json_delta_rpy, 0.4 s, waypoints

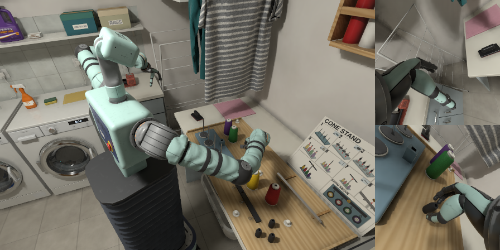R 548 -226 50, 0 1 -100, 62 78 0, 35, tips 13 16 104, 20 63 105, 5 63 105. L 382 442 290, 0 0 -100, -94 -34 0, 81, tips 13 10 103, 18 -89 104, 3 -90 105. Base. Camera -172 -702 861, 45 66 -60, 80 -60 -6

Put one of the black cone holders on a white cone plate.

{"right": {"position": {"x": -0.8, "y": -0.2, "z": -15.8}, "rotation": {"roll": -0.1, "pitch": -0.1, "yaw": -0.1}, "thumb": {"thumb_x": 0.1, "thumb_y": 0.0, "thumb_z": 0.0}, "index": {"index_x": -0.2, "index_y": 0.0, "index_z": -0.2}, "middle": {"middle_x": 0.0, "middle_y": -0.7, "middle_z": -0.2}}, "left": {"position": {"x": -0.1, "y": -0.2, "z": 0.2}, "thumb": {"thumb_x": 0.0, "thumb_y": -0.1, "thumb_z": 0.0}}}
